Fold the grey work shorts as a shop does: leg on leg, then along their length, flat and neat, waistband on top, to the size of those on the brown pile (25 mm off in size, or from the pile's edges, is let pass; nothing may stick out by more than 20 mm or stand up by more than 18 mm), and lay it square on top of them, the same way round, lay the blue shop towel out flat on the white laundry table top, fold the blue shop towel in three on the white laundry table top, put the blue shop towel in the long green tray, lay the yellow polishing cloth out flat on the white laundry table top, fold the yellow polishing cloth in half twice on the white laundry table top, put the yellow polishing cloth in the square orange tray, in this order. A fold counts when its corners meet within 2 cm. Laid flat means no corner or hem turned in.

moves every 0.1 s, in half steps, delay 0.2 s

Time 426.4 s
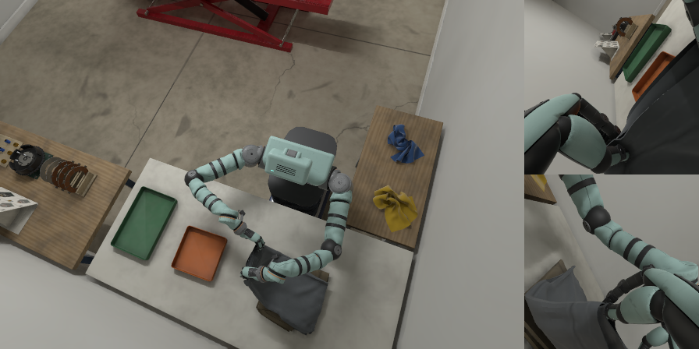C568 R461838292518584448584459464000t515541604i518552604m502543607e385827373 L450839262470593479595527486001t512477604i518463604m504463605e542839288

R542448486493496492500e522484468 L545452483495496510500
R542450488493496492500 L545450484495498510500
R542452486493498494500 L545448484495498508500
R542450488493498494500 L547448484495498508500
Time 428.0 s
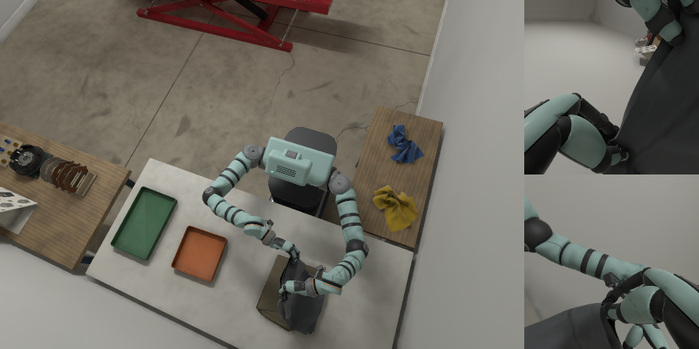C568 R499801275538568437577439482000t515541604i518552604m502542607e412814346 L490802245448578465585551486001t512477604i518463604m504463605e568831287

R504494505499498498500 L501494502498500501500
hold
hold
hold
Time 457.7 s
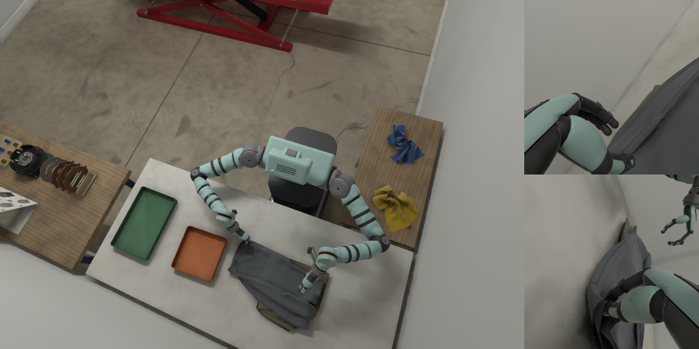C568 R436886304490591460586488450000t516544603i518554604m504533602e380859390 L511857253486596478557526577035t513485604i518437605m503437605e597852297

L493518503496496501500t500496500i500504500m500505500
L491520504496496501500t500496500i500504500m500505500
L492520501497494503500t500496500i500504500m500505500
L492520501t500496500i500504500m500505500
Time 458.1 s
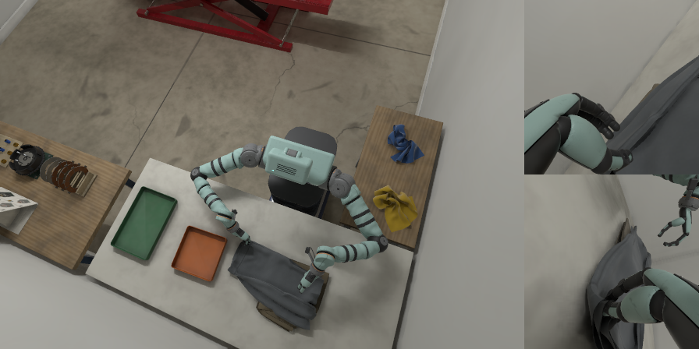C568 R435886304490591460586488450000t516544603i518554604m504533602e380858391 L509861253485596476555529578024t513479604i518442605m503444605e596856297

L492522501496496501500t500496500i500504500m500505500
L493522498496496501500t500496500i500504500m500505500
L492522497496496501500t500496500i500504500m500504500
L492520497498496501500t500495500i500504500m500503500
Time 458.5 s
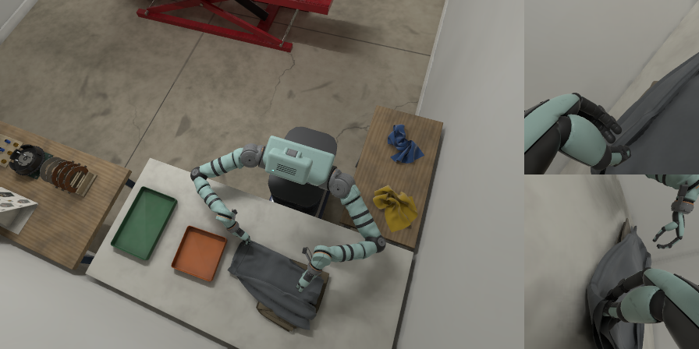C568 R435886304490591460586488450000t516544603i518554604m504533602e380858390 L507867253484595473552531580013t513475605i518447605m503450605e595860298

L496520495498496501500t500495500i500505500
L496522495t500493498i500505499m500503499
L494524496t500498500i500502500m500501500
L494524496t500494498i500504499m500502499
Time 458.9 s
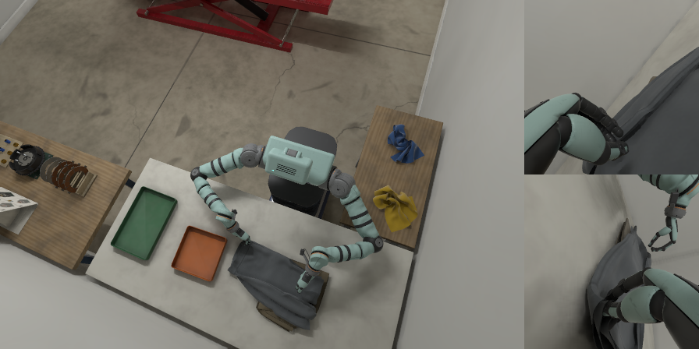C568 R435886304490591460586488450000t516544603i518554604m504533602e380858390 L505872251484594471549533581004t513469605i518452605m503453605e594864298

L493524494t501488495i499508497m500504498
L494516490t500502501i500499501m500499501
L492508486i500498501m500497501
L489504478m500497501
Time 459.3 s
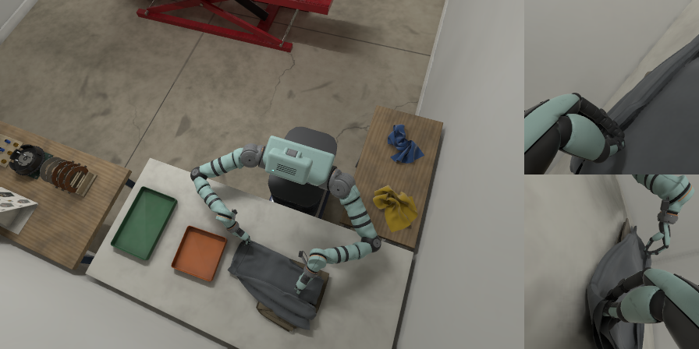C568 R435886304490591460586488450000t516544603i518554604m504533602e380858390 L504878250484594471549533581000t513463603i517456604m503456604e592868299

L486500469
L485498461
L483498457
L484498459
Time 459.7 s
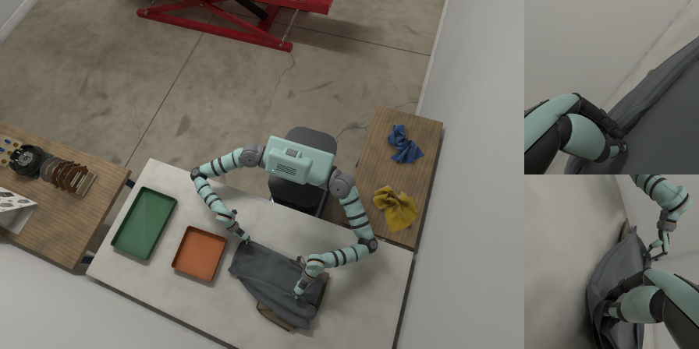C568 R435886304490591460586488450000t516544603i518554604m504533602e380858390 L501880243485595471549533581002t513468605i517454605m503453605e588869298

L485498461497500503500
L487500460
L487500462496500501500
L488496459496500501500
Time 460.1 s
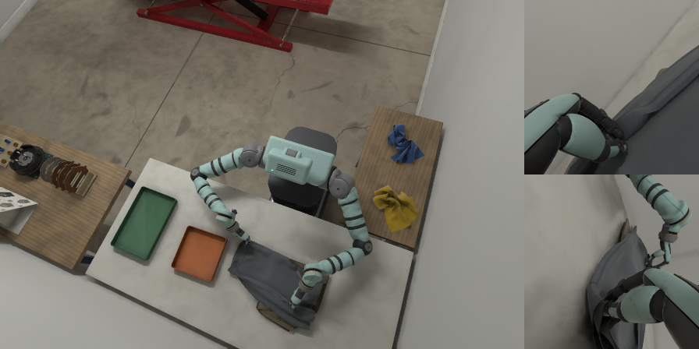C568 R435886304490591460586488450000t516544603i518554604m504533602e380858390 L497880234483594471549533580002t513468605i517454605m503453605e582868295

L488494459496500501500
L490498459494500502500
L493500460
L494500462496500501500
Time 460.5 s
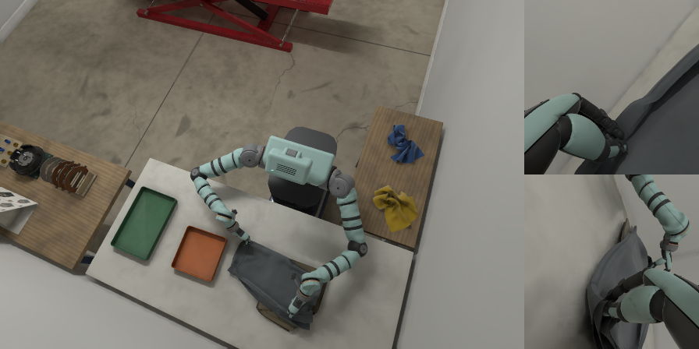C568 R435886304490591460586488450000t516544603i518554604m504533602e380858391 L494880224483593469549535580002t513468605i517454605m503453605e576867293

L490500463495500504500
L489496461
L491496461494498502500
L491494461494498502500
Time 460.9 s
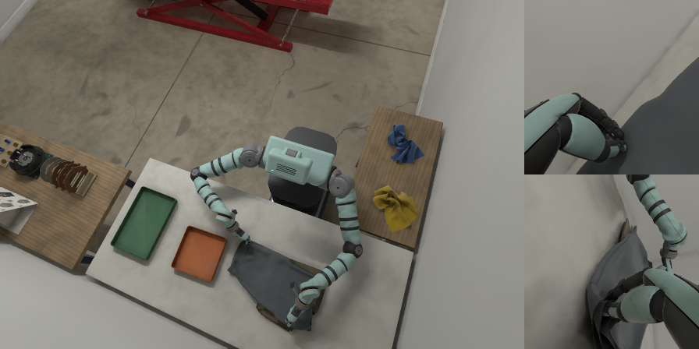C568 R435886304490591460586488450000t516544603i518554604m504533602e380858391 L491881215481592467548538579002t513468605i517454605m503453605e570866292

L492494462495500504500
L495494472
L498494484496500501500
L502494493
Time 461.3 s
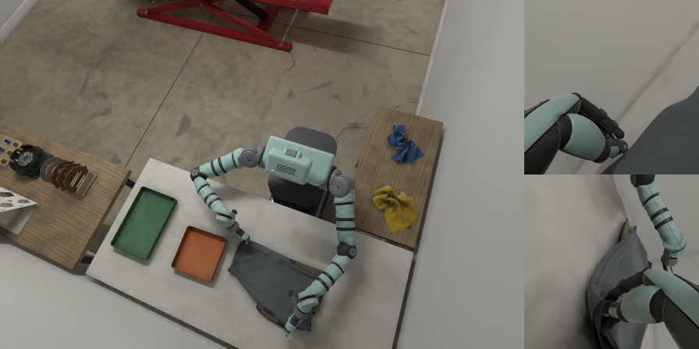C568 R435886304490591460586488450000t516544603i518554604m504533602e380858391 L489881205479591464547541578002t513468605i517454605m503453605e563863290

hold
L501496502
hold
L501496504
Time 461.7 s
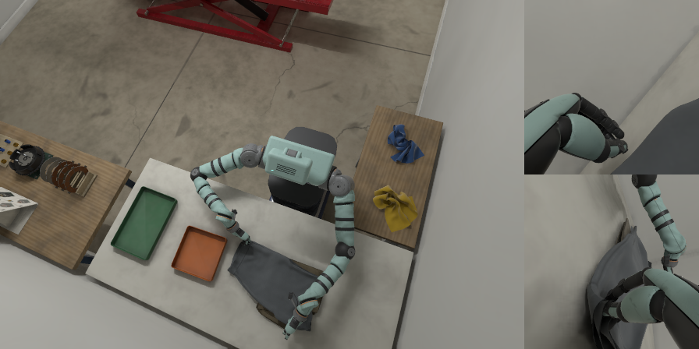C568 R435886304490591460586488450000t516544603i518554604m504533602e380858391 L489881204479591463547542577002t513468605i517454605m503453605e560862290

L501492504t500502500i500497500m500498500
L504478505502502499500t500508500i500492500m500492500
L508462505506502498500t500513500i500487500m500487500
L514448509507504495500t500517500i500483500m500486500
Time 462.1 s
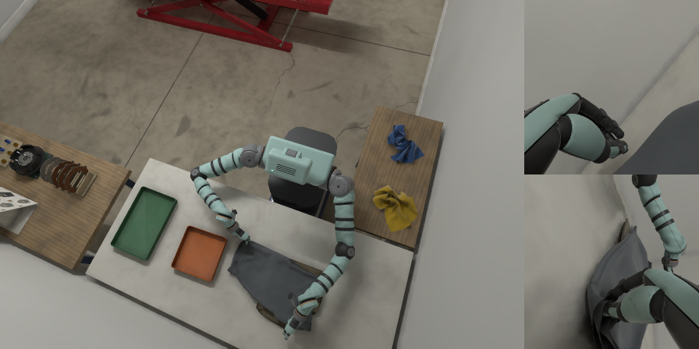C568 R435886304490591460586488450000t516544603i518554604m504533602e380858391 L489880204479591463548542577004t513469605i517452605m503452605e560862290

L519436516508508493500t500516500i500484500m500484500
L519434522512512491500m500489500
L518434525515514490500
L521442533515516488500
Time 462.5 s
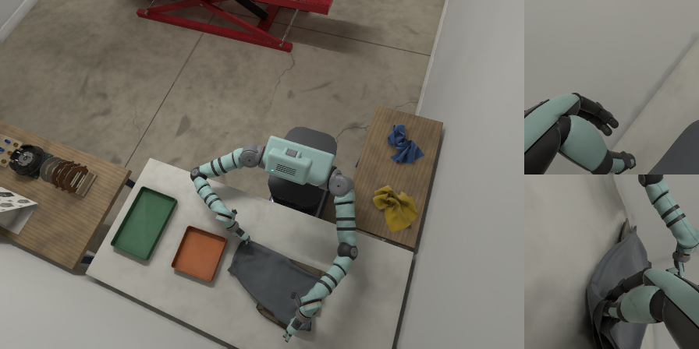C568 R435886304490591460586488450000t516544603i518554604m504533602e380858391 L492868206482593469553536577040t513487605i518433606m503434605e562856288

L524448540515516488500
L528452549515516488500
L528454556513516490500
L523464549512514491500
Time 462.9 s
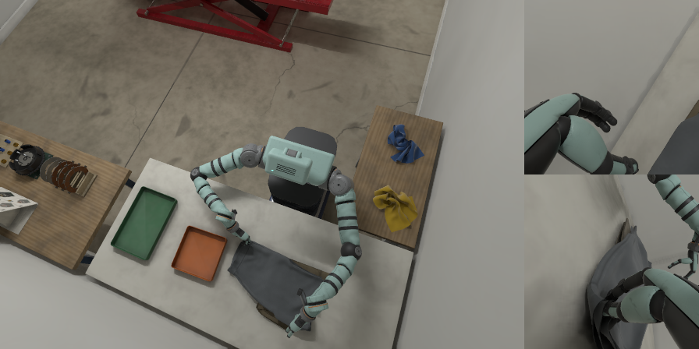C568 R435886304490591460586488450000t516544603i518554604m504533602e380858391 L497857213487597482565522573047t513490605i518431605m503430605e565848287

L516476535510510492500
L507488519
L503496507
hold
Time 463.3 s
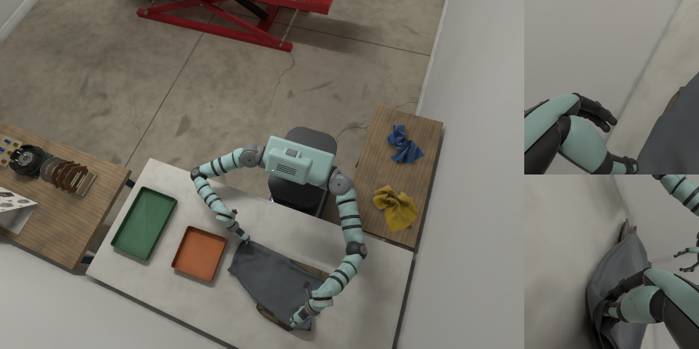C568 R435886304490591460586488450000t516544603i518554604m504533602e380858391 L502850222492599489572513568047t513490605i518431605m503430605e569843287

hold
L481498518500506500500t500502500i500498500m500498500
L457498534497514499500t500503500
L437500548497522499500
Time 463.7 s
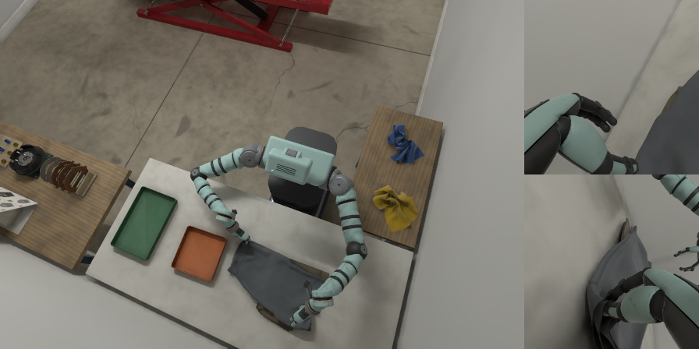C568 R436886304490591460586488450000t516544603i518554604m504533602e380858391 L501850223492599490572512568047t513490605i518431605m503430605e570843287

L424502559497526499500
L417502562497528497500
L416502561497528497500
L419506557497528497500
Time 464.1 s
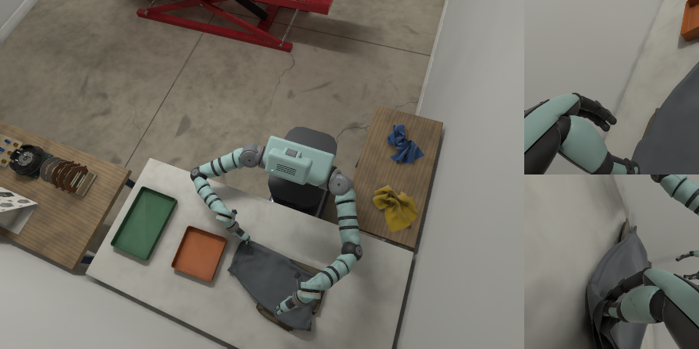C568 R435886304490591460586488450000t516544603i518554604m504533602e380858391 L487852234492599489583513554052t513493605i518429605m503429605e565845287

L421508556497530497500
L422506552499528496500
L424506547499526496500
L423512549496526495500
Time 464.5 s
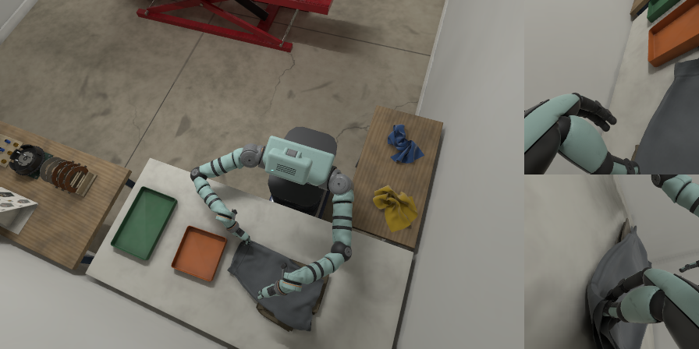C568 R435886304490591460586488450000t516544603i518554604m504533602e380858391 L469854247493599488593511534052t513493605i518429605m503428605e553846287

L423520551496526495500
L425526549496526495500
L427528544495526493500
L433532543495526493500
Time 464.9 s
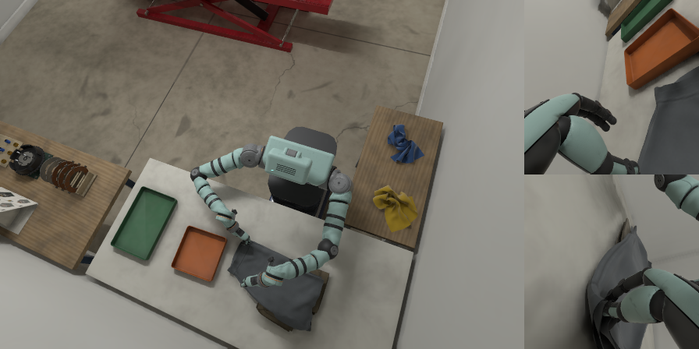C568 R435886304490591460586488450000t516544603i518554604m504533602e380858391 L451858257495599488599507514052t513493605i518429605m503428605e539845290

L438536544496526495500
L445536536498522494500
L451534530498518494500
L457534527497514497500
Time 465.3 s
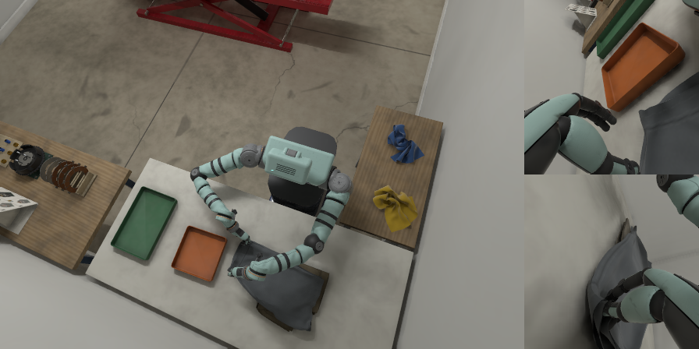C568 R435886304490591460586488450000t516544603i518554604m504533602e380858391 L436866266497599486600502494052t513493605i518429605m503428605e524845296

L463534525497510497500
L468534523499508496500
L476534520499506496500
L487532516497504499500
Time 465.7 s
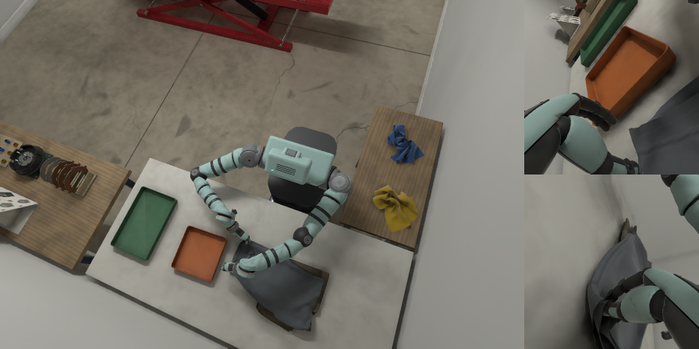C568 R435886304490591460586488450000t516544603i518554604m504533602e380858390 L426875271500599485599498484052t513493605i518429605m503428605e512844303

L497528510
L502526506500502500500
L506524504
L504520505
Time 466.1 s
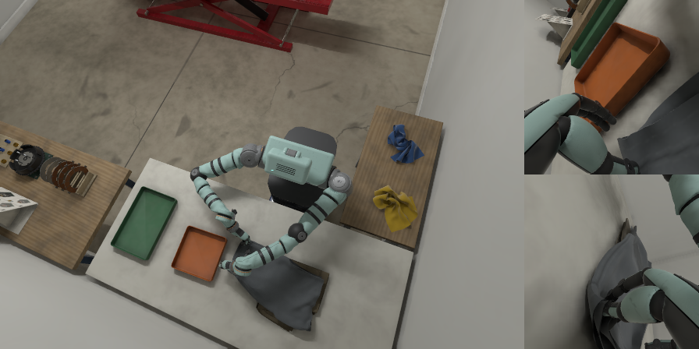C568 R435886304490591460586488450000t516544603i518554604m504533602e380858390 L423882274501599484598496481052t513493605i518429605m503428605e507844308

L504520505
L504520505
L507520506
L507514506
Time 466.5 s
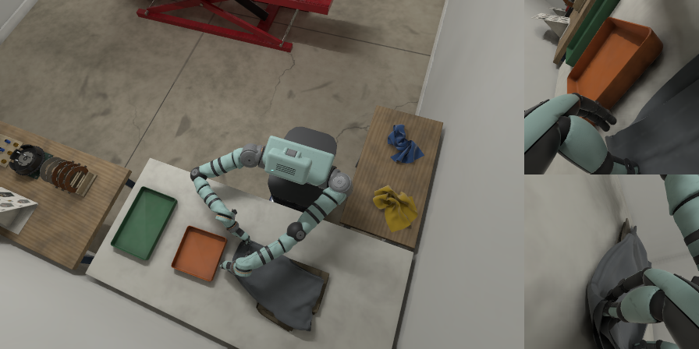C568 R435886304490591460586488450000t516544603i518554604m504533602e380858390 L422888274501599484598496480052t513493605i518429605m503428605e506846310

L506508504
hold
hold
hold
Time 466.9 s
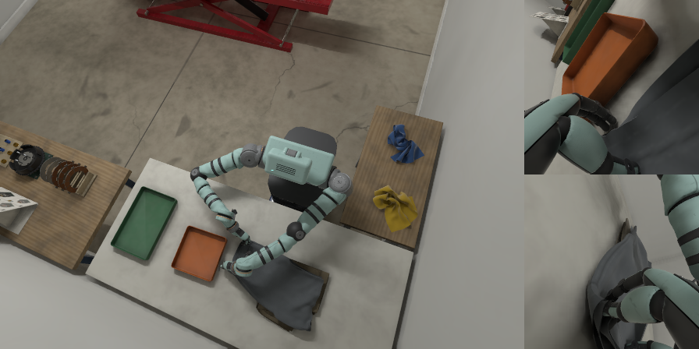C568 R435886304490591460586488450000t516544603i518554604m504533602e380858390 L422891274501599484598496480052t513493605i518429605m503428605e505848311

Lt500498500i500503500m500503500
Lt500496500i500505500m500505500
Lm500505500
Lt500496500i500505500m500505500
Lt500496500i500505500m500505500
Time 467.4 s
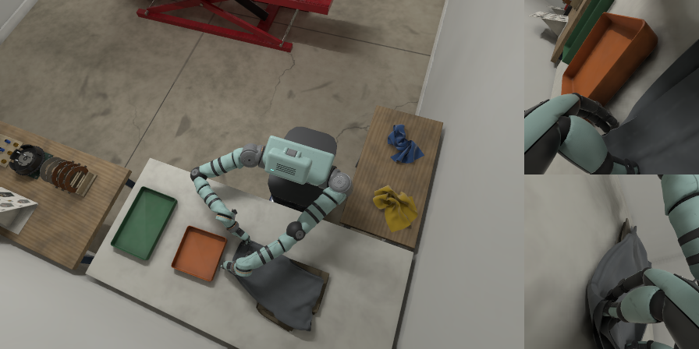C568 R435886304490591460586488450000t516544603i518554604m504533602e380859390 L422891274501599484598496480048t513493605i518432605m503432605e505848311

Lt500496500i500505500m500505500
Lt500495500i500505500m500505500
Li500505500m500505500
Li500505500m500505500
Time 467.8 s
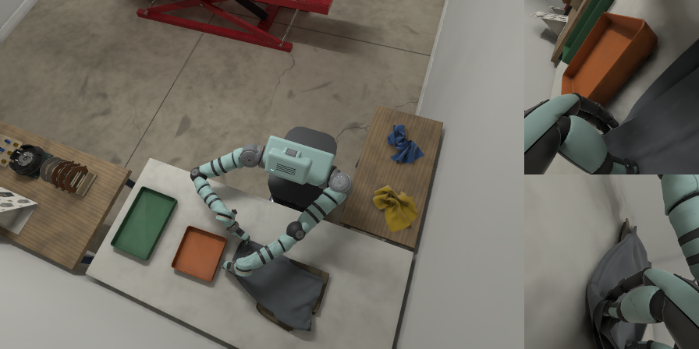C568 R435886304490591460586488450000t516544603i518554604m504533602e380859390 L422891274501599484598496481041t512492605i517438605m503438605e505848311

Lt500494500i500506500m500505500
Li500506500m500505500
Li500506500m500505500
Lt501493500i500506500m500505500
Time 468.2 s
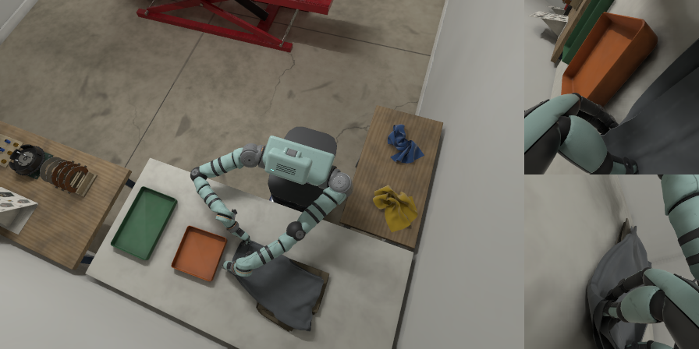C568 R435886304490591460586488450000t516544603i518554604m504533602e380858390 L422891274501599484598496481033t512490605i517445606m503444605e505847311

Li500506500m500505500
Lt501493500i500506500m500505500
Lt500497500i500507500m500505500
Li500507499m500505500
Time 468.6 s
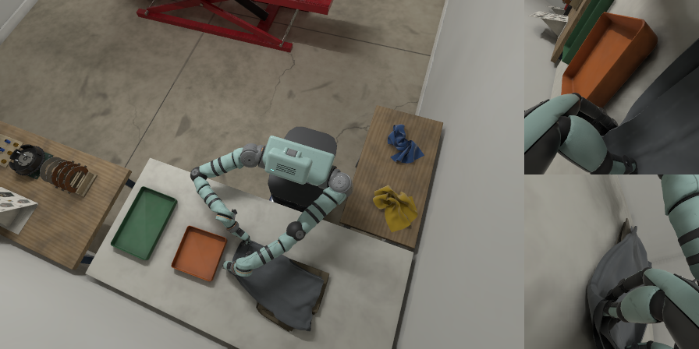C568 R435886304490591460586488450000t516544603i518554604m504533602e380858390 L422891274501599484598496481025t512489605i518452606m503450605e505847311

Li500508498m500506500
Lm500506499
Lm500506500
Lt501487499i499504499m500502499
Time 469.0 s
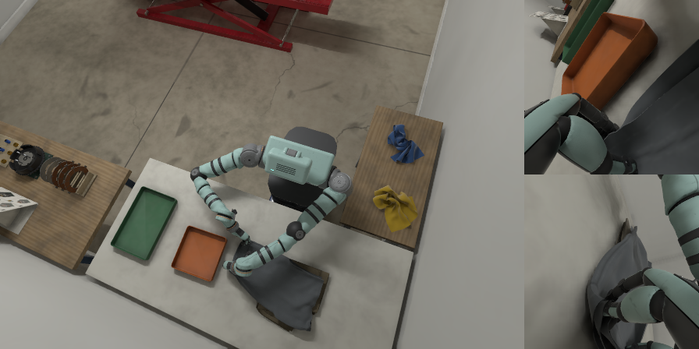C568 R435886304490591460586488450000t516544603i518554604m504533602e380859390 L422891274501599484598496480019t512489605i518459605m503456606e505847311

Lt502473495i498512495m501505497
L506500504t504462487i497519489m501509494
Lt505461484i497521487m501511494
Lm501510495
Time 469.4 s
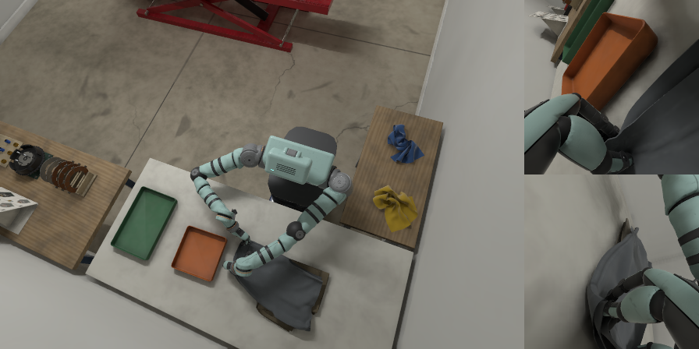C568 R435886304490591460586488450000t516544603i518554604m504533602e380858390 L422891274501599484598496480006t511481605i518464603m504461604e505847311

Lm501510495
Lt505463484m501510494
hold
Lt506462484
R503496501 L506498504
R503490501499500498500 L508492503501500502500
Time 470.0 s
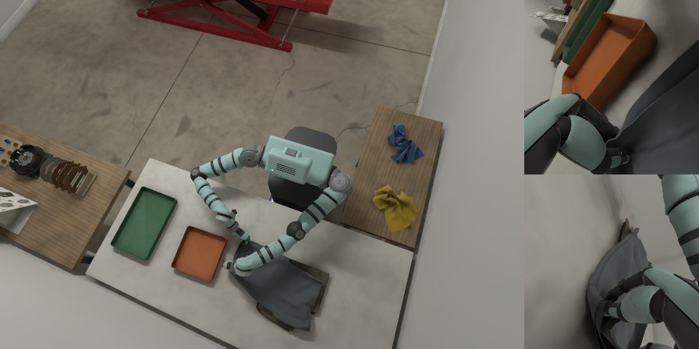C568 R435886304490591460586488450000t516544603i518554604m504533602e380859390 L422891274501599484598496481003t511479604i517463604m504464604e505847311

R501484502499498498500 L507482502500500506500
R501478502499498496500 L506472500501500508500t505463483
R501472502499498496500 L506466500501502508500
R501472502499498496500 L506464500499502509500t505463483
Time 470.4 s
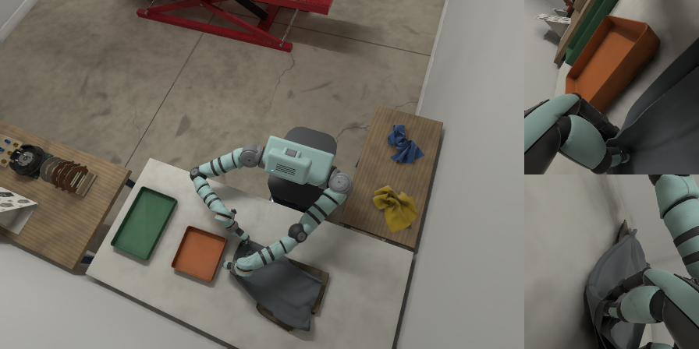C568 R435884304491591460586486451000t516544603i518554604m504533602e380858391 L423889273499599484598498481003t512479604i517463604m504463604e507849309

R501472502498498494500 L506464500499502509500
R501474502498498494500 L506464500501502508500
R501476504499498496500 L508464499501500508500
R503480503 L509472501500500506500
